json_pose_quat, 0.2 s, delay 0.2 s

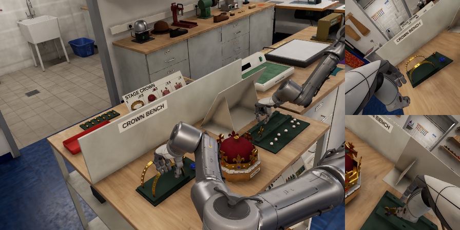R 615 -206 984, 6 0 -100, 100 -1 6, 6, tips 16 34 134, 17 67 135, 7 47 80, -11 44 71. L 568 424 1101, 0 0 -100, -100 0 0, 34, tips 14 -26 134, 25 -75 135, 7 -75 135, -11 -76 131. Base. Camera -81 898 1797, 68 -53 -50, -66 -74 -11
{"right": {"position": [0.615, -0.206, 0.984], "rotation": [0.021, 0.709, 0.705, 0.018], "gripper": 0.006, "thumb": [0.016, 0.034, 0.134], "index": [0.017, 0.067, 0.135], "middle": [0.007, 0.047, 0.080], "ring": [-0.011, 0.044, 0.071]}, "left": {"position": [0.568, 0.424, 1.101], "rotation": [0.000, -0.708, 0.706, 0.001], "gripper": 0.034, "thumb": [0.014, -0.026, 0.134], "index": [0.025, -0.075, 0.135], "middle": [0.007, -0.075, 0.135], "ring": [-0.011, -0.076, 0.131]}, "base": [0.000, 0.000, 0.000]}

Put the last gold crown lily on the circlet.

{"right": {"position": [0.616, -0.205, 0.976], "rotation": [0.019, 0.707, 0.706, 0.020], "index": [0.017, 0.066, 0.136]}, "left": {"position": [0.568, 0.425, 1.101], "thumb": [0.015, -0.025, 0.134], "index": [0.025, -0.076, 0.135], "ring": [-0.011, -0.075, 0.131]}}
